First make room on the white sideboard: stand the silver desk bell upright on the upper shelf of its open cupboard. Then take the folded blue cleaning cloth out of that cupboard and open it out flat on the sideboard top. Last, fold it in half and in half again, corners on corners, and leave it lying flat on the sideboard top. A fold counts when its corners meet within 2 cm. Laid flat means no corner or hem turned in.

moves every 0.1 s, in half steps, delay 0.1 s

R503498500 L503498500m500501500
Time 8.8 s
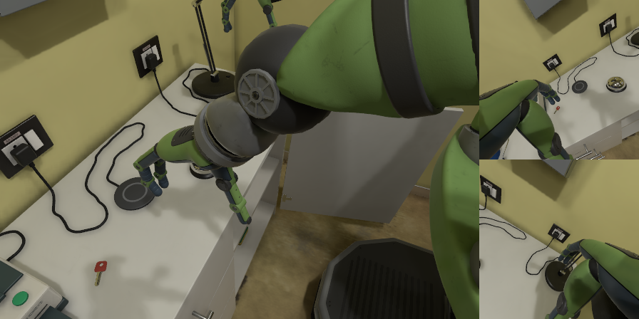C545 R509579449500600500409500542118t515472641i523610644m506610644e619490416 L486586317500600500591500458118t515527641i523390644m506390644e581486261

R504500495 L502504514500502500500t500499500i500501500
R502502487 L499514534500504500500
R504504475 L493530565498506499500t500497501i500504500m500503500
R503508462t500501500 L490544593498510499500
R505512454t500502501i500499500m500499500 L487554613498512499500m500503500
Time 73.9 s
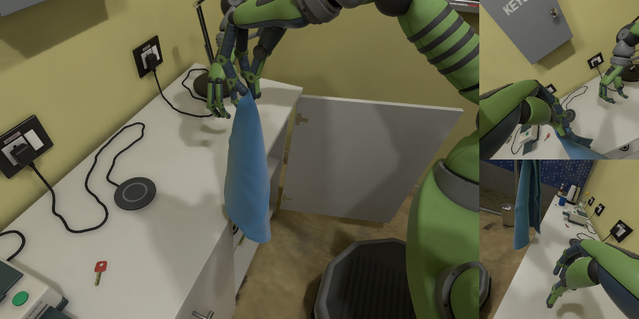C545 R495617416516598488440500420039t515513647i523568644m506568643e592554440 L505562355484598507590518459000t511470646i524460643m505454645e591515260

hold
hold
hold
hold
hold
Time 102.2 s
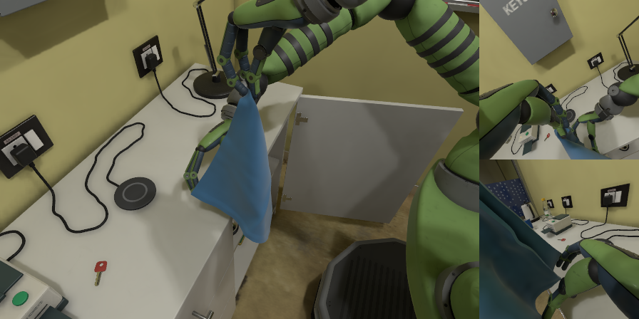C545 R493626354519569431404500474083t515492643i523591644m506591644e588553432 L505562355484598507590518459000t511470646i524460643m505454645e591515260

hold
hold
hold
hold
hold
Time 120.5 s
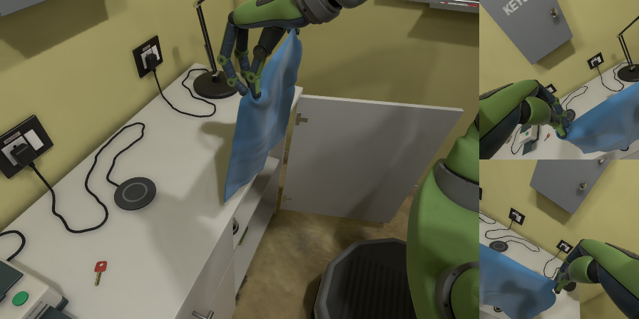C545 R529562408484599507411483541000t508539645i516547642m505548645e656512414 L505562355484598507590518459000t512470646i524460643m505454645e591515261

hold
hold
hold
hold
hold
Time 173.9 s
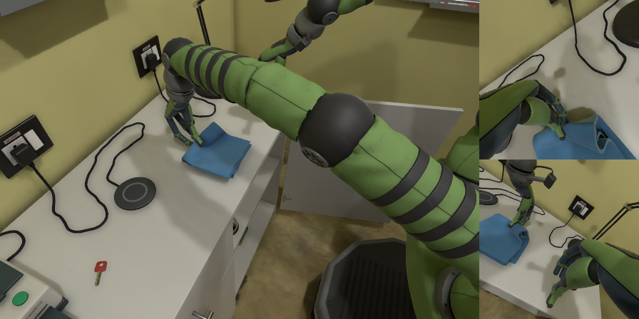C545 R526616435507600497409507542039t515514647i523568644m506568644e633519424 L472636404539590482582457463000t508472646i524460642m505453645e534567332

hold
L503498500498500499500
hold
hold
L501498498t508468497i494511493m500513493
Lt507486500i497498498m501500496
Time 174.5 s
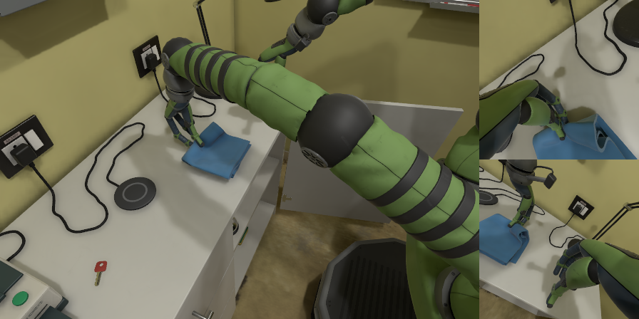C545 R526616435507600497409507542039t515514647i523568644m506568644e633519424 L472636404540590482582456463000t508472646i524460642m505453645e534567333

Lt507506501i500482501m501487498
Lt507514501i501481501m501483499
Lt506517500i500479500m500485499
Lt502510500i500488501m500492500
Lt500503500i500496501m500499500
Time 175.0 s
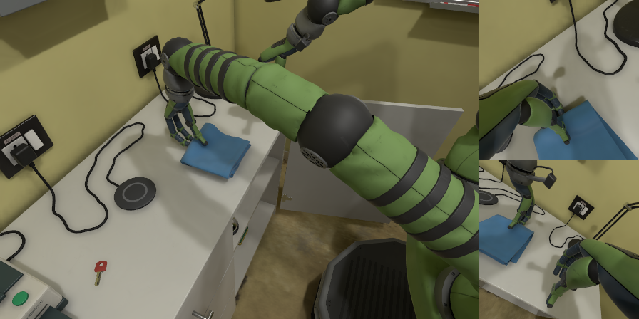C545 R526616435507600497409507542039t515514647i523568644m506568644e633519424 L472636404540590482582456463032t515483647i523437643m506435644e534567333

Lt500499500i500501500
L500488500t500501500i500499500m500498500
L494468501502500501500
L499444494504502505500t500504500i500496500m500496500
L509422482507506510500
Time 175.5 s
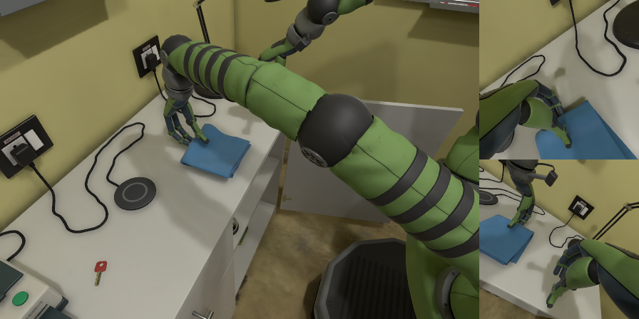C545 R526616435507600497409507542039t515514647i523568644m506568644e633519424 L471634404540590482582456463041t515487647i523431644m506431644e534568333

L525418467511510518500e524396423
L541428453513512522500e534376395
L552442444515514526500
L563448437517516530500
L572448429520518533500
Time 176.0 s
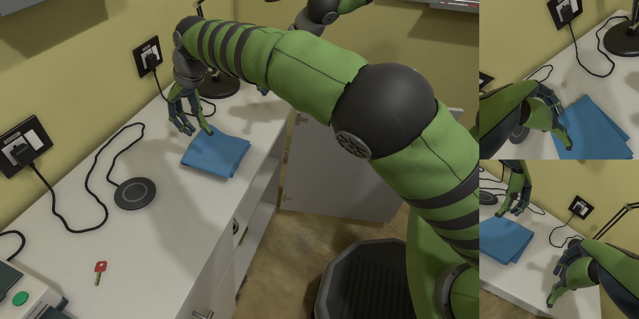C545 R526616434507600497409507542039t515514647i523568644m506568644e633519424 L476620398526596487584471454046t515490647i523428644m506429644e539549319

L572450429519516532500
L564458438515514526500
L547472458511510518500
L527484475
hold
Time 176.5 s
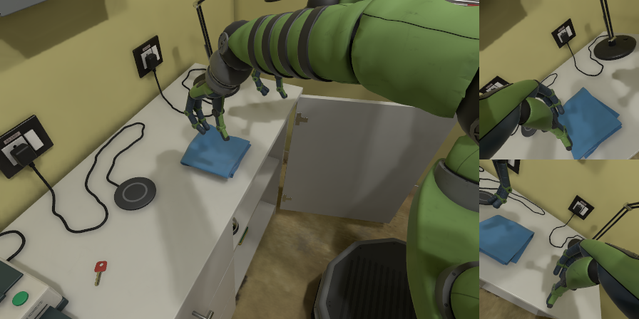C545 R526616434507600497409507542039t515514647i523568644m506568644e633519424 L486613387506600496582492444046t515490647i523428644m506429644e554529298

hold
hold
L503498500
hold
hold
hold
L502498501
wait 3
L505502504500510500500
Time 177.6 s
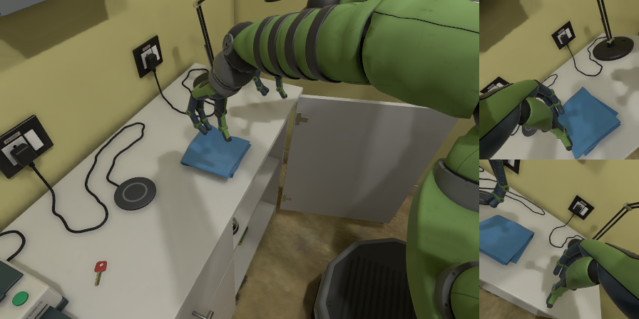C545 R526616434507600497409507542039t515514647i523568644m506568644e633519424 L487612386506600496582493443046t515490647i523428644m506429644e556527296

L510506510498520499500t500501500
L516514515498534499500t500500499i500501500
L520518520497542500500t500501500
L523520523497550500500t500497500i500503499m500502499
L525520524497552500500t500499500i500501500m500501500
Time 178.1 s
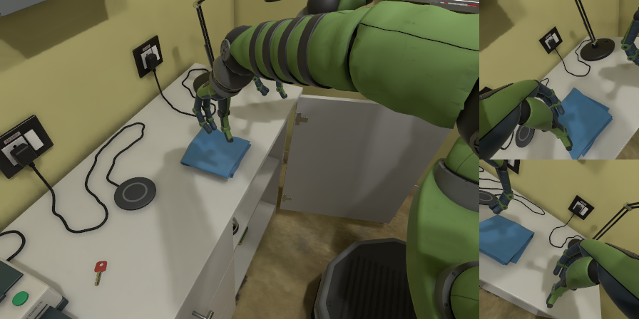C545 R526616434507600497409507542039t515514647i523568644m506568644e633519424 L489615389505600494571492430046t515490646i523429644m506429644e553529296

L526520525498554499500
L526522525498552499500t500499500
L526522525498552499500t500499500
L526522525498552499500t499500500
L526522525498554499500t500501500
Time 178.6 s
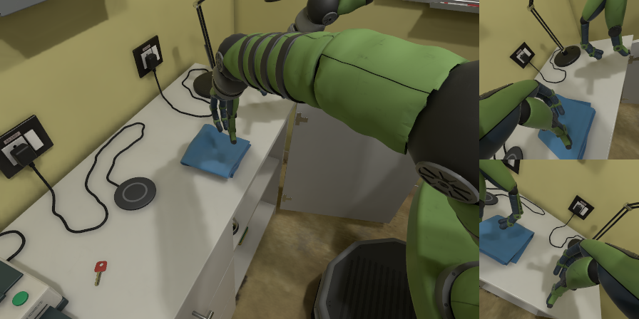C545 R526616434507600497409507542039t515514647i523568644m506568644e633519424 L494619394502600491542490410043t515488646i523430644m506430644e546535294

L526522525498554499500t499500500i500501500m500501500
L525520524497554498500t500499500
L525520524497554498500
L526522525497554498500e454558515
L526522525498552499500t500499500i500501500m500501500e457558517
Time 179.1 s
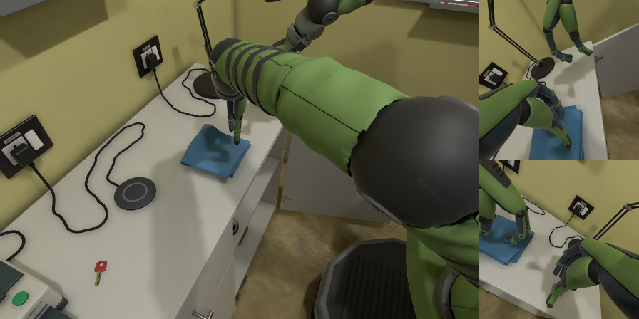C545 R526616434507600497409507542039t515514647i523568644m506568644e633519424 L498623398500599488510488401042t515488646i523431644m506431644e537543295

L526522525498552499500
L526524522498552499500
L524532521498548499500
L523540520498542499500
L515546514498530499500
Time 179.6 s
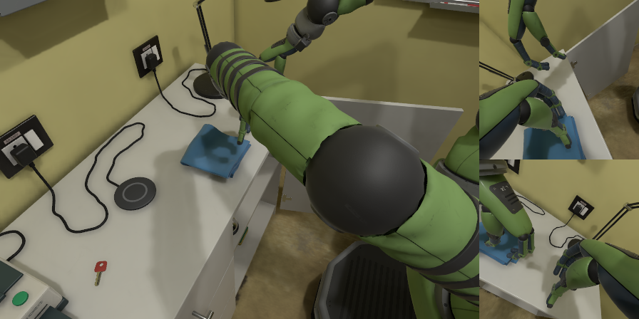C545 R526616434507600497409507542039t515514647i523568644m506568644e633519424 L503628403496599487475487404040t515487646i523432644m506431644e530554299

L510548507
L505544504
L503540500
L503528500
hold
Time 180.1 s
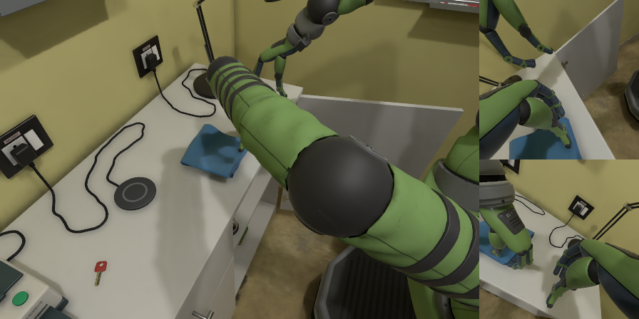C545 R526616434507600497409507542039t515514647i523568644m506568644e633519424 L504638405495599487462486408040t515487646i523432644m506431644e526560302

Lt500501500
Lt500497500i500503500m500503500
Lt500495500i500505500m500505500
Li500505500m500505500
Lt500495500i500505500m500505500
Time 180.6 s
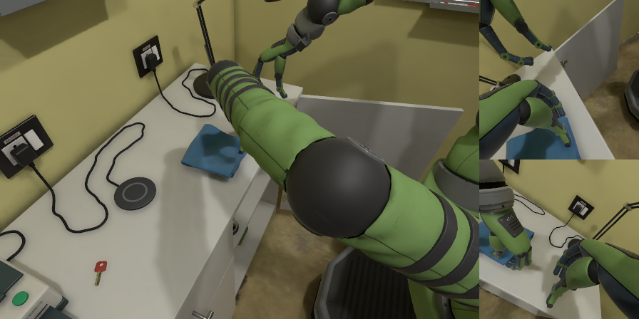C545 R526616434507600497409507542039t515514647i523568644m506568644e633519424 L504639405495599487462486408033t514484646i523436644m506435644e526561303

Lt500495500i500505500m500505500
Lt500495500i500505500m500505500
Lt500495500i500505500m500505500
Lt501495500i500505500m500505500
Lt501495500i500505500m500505500
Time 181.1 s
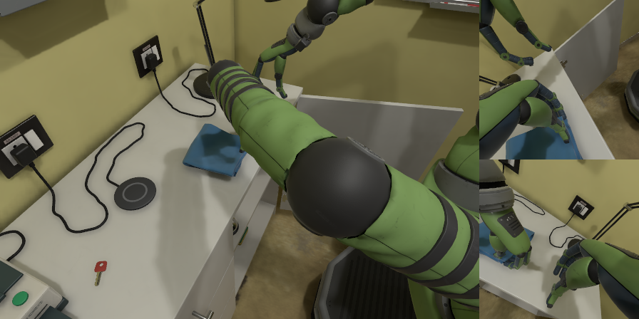C545 R526616434507600497409507542039t515514647i523568644m506568644e633519424 L504639405495599487462486408020t514478647i523444644m506443644e526561303

Lt500495500i500505500m500505500
Lt500495500i500506500m500506500
Lt500495500i500506500m500506500
Lt500495500i500506500m500506500
Lt501500500i500507499m500507499
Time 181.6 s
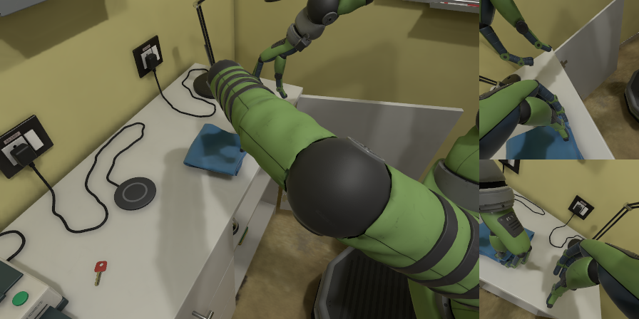C545 R526616434507600497409507542039t515514647i523568644m506568644e633519424 L504639405495599487462486408010t514475646i524451645m506450645e526561303

Li499507499m500507499
Lt500499500i499505499m500505498
Lt501486500i497508496m499505497
Lt502472498i495514491m499508494
Lt503462496i494519489m499511493
Lt503463496i495519489
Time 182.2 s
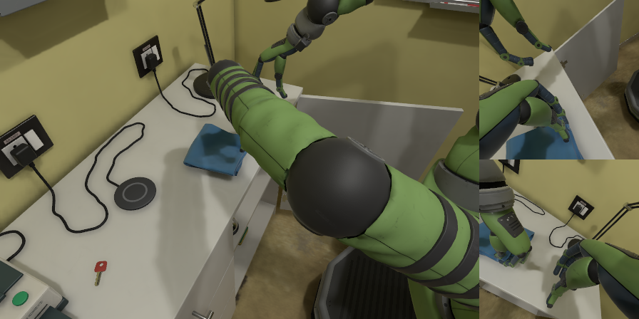C545 R526616434507600497409507542039t515514647i523568644m506568644e633519424 L505639405495599487462486408006t514476646i522456644m506454644e526561303

hold
hold
L500488500
L500476500
L496468505t503464495m500512493
L494466508500496500500
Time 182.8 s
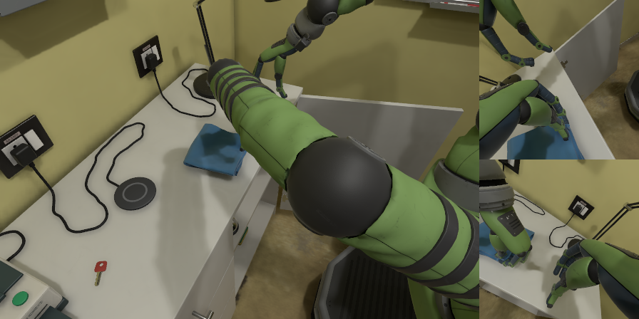C545 R526616434507600497409507542039t515514647i523568644m506568644e633519424 L504638405495599487462486408004t514475647i524457644m506454644e526560303

L491472516500494500500
L490482520500490500500t503464495
L491490516
Lm498513493
hold
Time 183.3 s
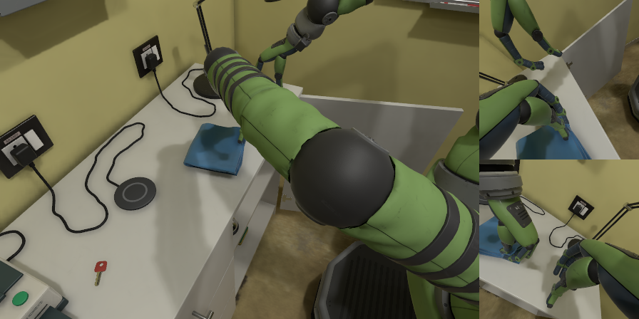C545 R526616435507600497409507542039t515514647i523568644m506568644e633519424 L503633408496599487466486407004t514474646i524457644m507454644e527560305

hold
hold
L498498509500494503500
L495498519499488502500
L495502526499484502500
L494506528497484500500
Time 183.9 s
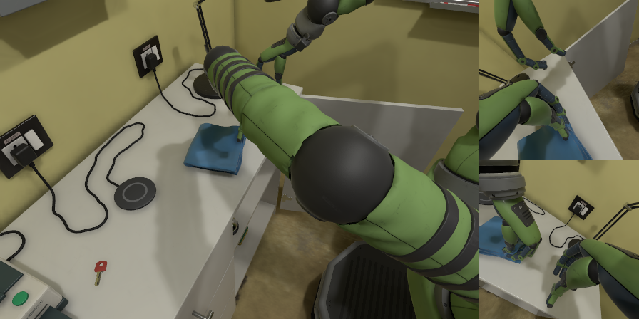C545 R526616434507600497409507542039t515514647i523568644m506568644e633519424 L502633409496599487468486406004t514474646i524457644m507454644e528559306

L496514522496486502500
L497516518495490504500
L498514509
L501508506496496502500
L500502500
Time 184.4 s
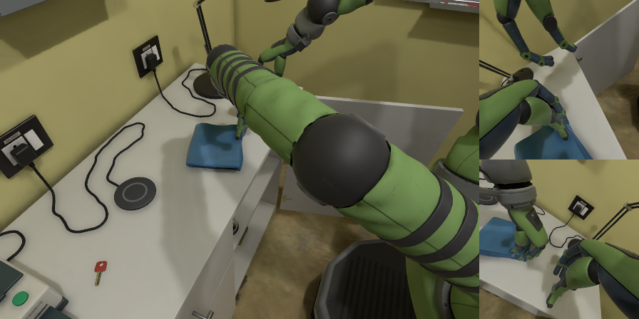C545 R526616435507600497409507542039t515514647i523568644m506568644e633519424 L501636413496599484477483404004t514474646i524457644m507454644e529560312

hold
L501498498500500500500
hold
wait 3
Lt503468497i495515491m498510494
Lt502485500i498501497m499498498
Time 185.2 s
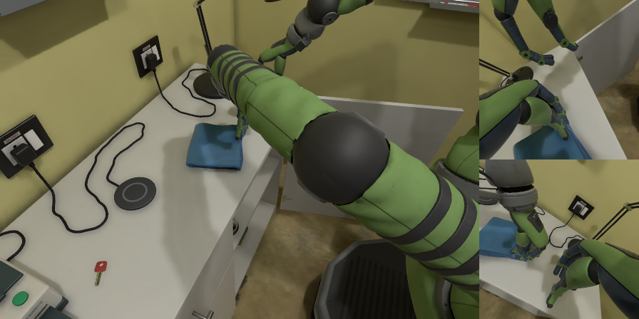C545 R526616435507600497409507542039t515514647i523568644m506568644e633519424 L501636414496598483478483404004t514474646i524457644m507454644e529560313

Lt501504501i498483500m499486499
Lt502512500i497480501m500482500
Lt502516499i499480500m500484499
Lt500509499i499489500m500492500
Lt500502500i499496500m500499500
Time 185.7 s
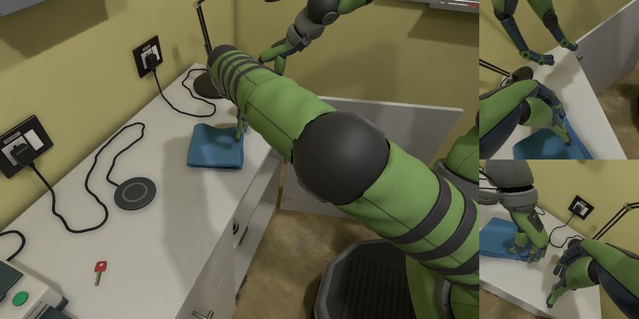C545 R526616435507600497409507542039t515514647i523568644m506568644e633519424 L501636414496598483478483404036t515485646i524434643m506433643e529560313

Li500501500
L500488500t500502500i500499500m500498500
L500468503
L496444499503496500500t500504500i500496501m500496500
L486422489506492499500
L472412471510488497500i500498500
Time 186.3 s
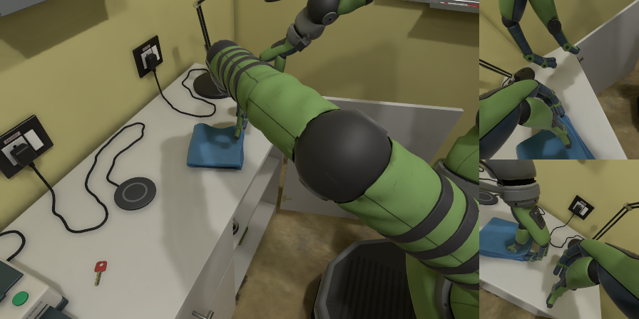C545 R526616435507600497409507542039t515514647i523568644m506568644e633519424 L500633414496599483479483404042t515488647i523431644m506430644e530559313

L456408452514482498500
L452418444514482498500
L457434447514482498500e500480440
L471454463e499490459
L484474478506492499500e497498475
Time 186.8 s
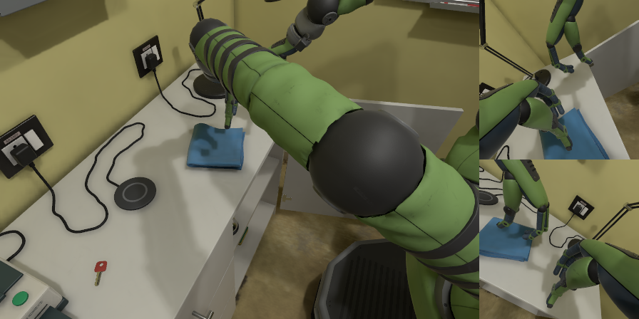C545 R526616434507600497409507542039t515514647i523568644m506568644e633519424 L493617407499600491489491401046t515490647i523429644m506429644e531553303

Le497500490
hold
L501498498
hold
hold
L511520508
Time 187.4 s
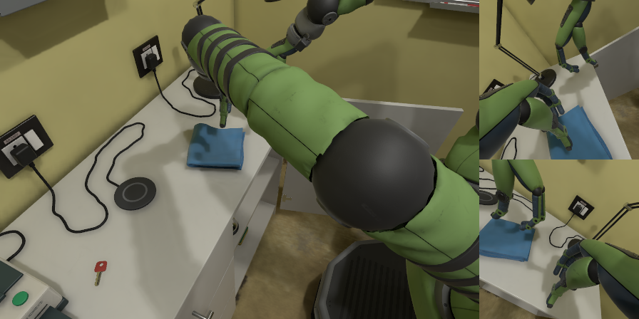C545 R526616434507600497409507542039t515514647i523568644m506568644e633519424 L491614404499600493492493401046t515490647i523429644m506429644e531552299

L521542516
L531570526497500500500
L535584529
L532584527497500500500
L525572519
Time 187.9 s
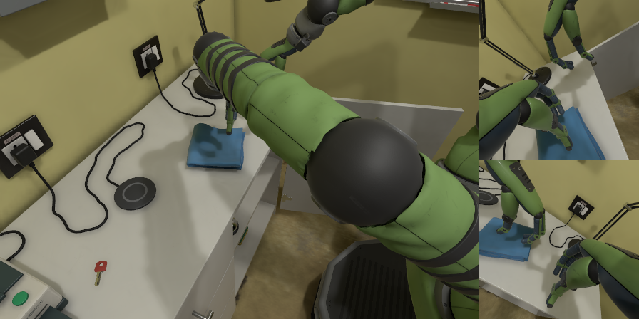C545 R526616434507600497409507542039t515514647i523568644m506568644e633519424 L495624408499600492492492401046t515490647i523429644m506429644e530554302

L514558511
L508548503
L504540501
L503534500
L503524500
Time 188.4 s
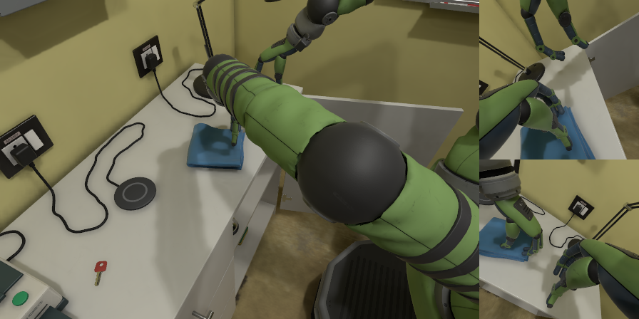C545 R526616434507600497409507542039t515514647i523568644m506568644e633519424 L497635410499600492492492401046t515490647i523429644m506429644e529557304

L501512498
hold
hold
R505496496t500497500i500503500m500503500 L501478498
R509492494500500503500 L502454497t500502499i500498500m500498500
R514488491t500492499i500507500m500508500 L502428491500496500500t500503499i500497500m500497500
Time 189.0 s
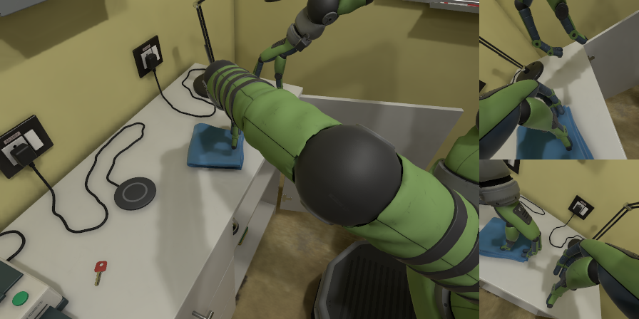C545 R526616434507600497409507542041t515513647i523569644m506569644e633519424 L497637410499600492492492401046t515490647i523429644m506429644e528558304

R520484487502500504500t500497500i500503500m500503500 L503414480500492500500t500503499i500497500m500497500
R524482485t500493499i500506500m500506500 L502414454502480501500t500508499i500493500m500493500
R526480482502500504500t500497500i500503500m500502500 L503422427503466502500t500504500i500498500m500498500
R530480480t500492499i500507500m500507500 L503432404504456501500t500507499i500494500m500494500
R531476479502500504500t500497499i500503500m500503500 L503440394506452502500t500503499i500498500m500498500
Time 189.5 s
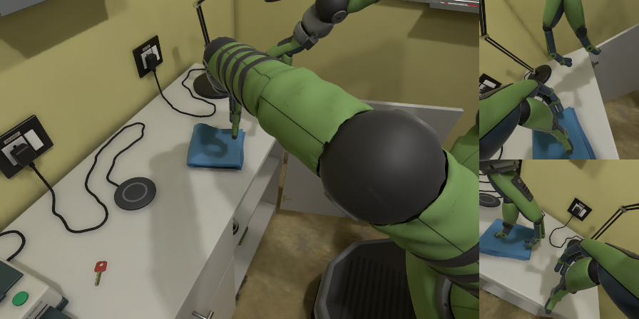C545 R529614432505600498409505542057t515504646i523577644m506577644e638517423 L497623404499600492501492400059t515496646i523422644m506422644e534548298

R534478478502500504500t500493498i500507499m500507499 L503444390506450502500t500508498i500492500m500493500
R533478480502500504500t500497499i500503500m500503500 L503448390506448502500t500503499i500498500m500498500
R530480480502500504500t500493499i500508500m500508500 L503448390504448501500t500507499i500493500m500493500
R526480482t500498499i500502500m500502500 L503450390504448501500t500503499i500498500m500498500
R524484485500500503500t500494499i500506500m500506500 L503450390504450501500t500507498i500493500m500493500
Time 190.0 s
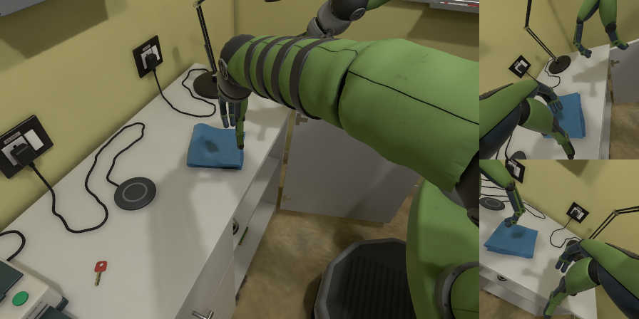C545 R535610429502600499409502542074t515496644i523585644m506585644e646515423 L498612384500600496534497406071t515502645i523416644m506416644e550531281

R520486487500500503500t501497499i500503500m500503500 L505450394504452501500t500503499i500498500m500498500
R516488489t500492500i500508500m500508500 L505456408504460501500t500508499i500493500m500493500
R513492492502500501500t500490501i500511500m500511500 L503466430504468501500t500510501i500490500m500489500
R509494494t500485499i500515500m500515500 L503480457502480501500t500512500i500485500m500485500
R505496496t500485496i500514500m500514500 L503488477t500516497i500484500m500484500
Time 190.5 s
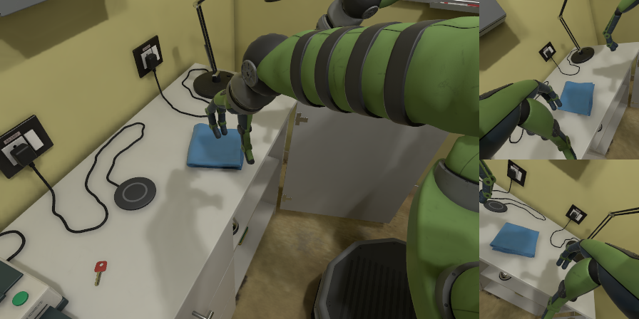C545 R538608426500600500409500542089t515489644i523594644m506594644e651515423 L498604366500600500559500420087t515510644i523408644m506408644e568521271

Lt500513496i500490500
hold
hold
hold
hold
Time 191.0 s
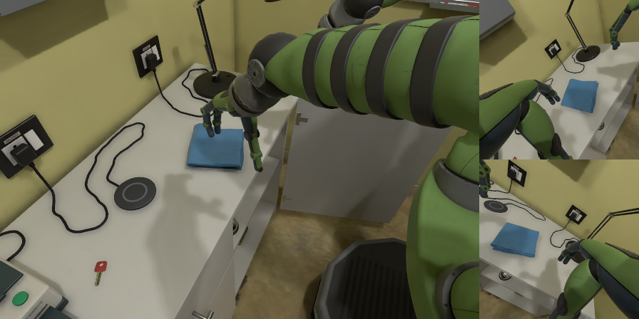C545 R539607426500600500409500542118t515473641i523610644m506610644e651515423 L498602362500600500565500424118t515528641i523390644m506390644e570520269

hold
hold
hold
hold
hold
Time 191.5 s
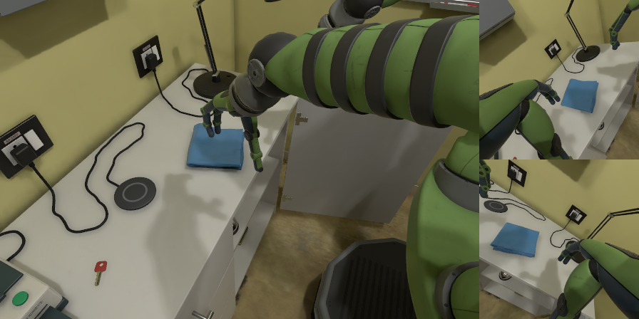C545 R539607426500600500409500542118t515473641i523610644m506610644e651515423 L498602362500600500564500424118t515528641i523390644m506389644e570520269

hold
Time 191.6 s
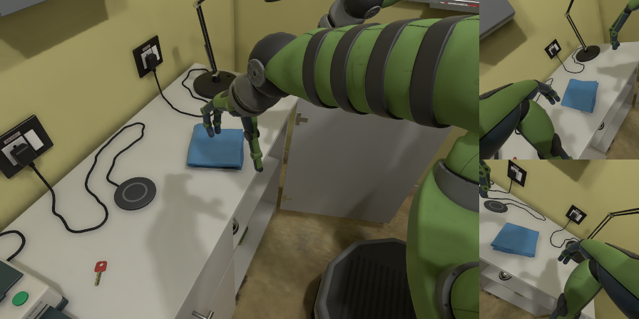C545 R539607426500600500409500542118t515473641i523610644m506610644e651515423 L498602362500600500564500424118t515528641i523390644m506389644e570520269

hold
hold
hold
hold
hold
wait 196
done
